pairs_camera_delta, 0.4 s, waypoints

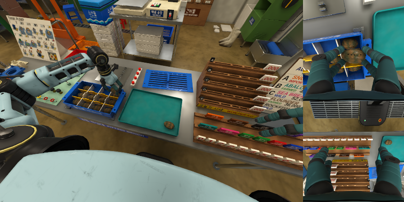R 359 81 257, 0 54 84, -97 -21 14, 112, tips 19 -66 131, 19 66 131, -19 66 131, -19 -66 131. L -226 -70 615, 1 54 84, 91 34 -23, 39, tips 19 27 131, 19 -28 131, -19 -28 131, -19 28 131. Base. Camera 573, 0 -54 -84

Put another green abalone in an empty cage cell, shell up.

R: position x=+0 y=+0 z=+0 rotation rx=-0.1 ry=+0.0 rz=+0.0 thumb thumb_x=+0 thumb_y=+0 thumb_z=+0 index index_x=+0 index_y=+0 index_z=+0 middle middle_x=+0 middle_y=+0 middle_z=+0 ring ring_x=+0 ring_y=+0 ring_z=+0 | L: position x=-113 y=-32 z=+21 rotation rx=+0.1 ry=-3.1 rz=-4.2 grip=-3 thumb thumb_x=+0 thumb_y=-1 thumb_z=+0 index index_x=+0 index_y=+3 index_z=+0 middle middle_x=+0 middle_y=+1 middle_z=+0 ring ring_x=+0 ring_y=-2 ring_z=-1 | base forward=+0 left=+0 turn_left=+0.0
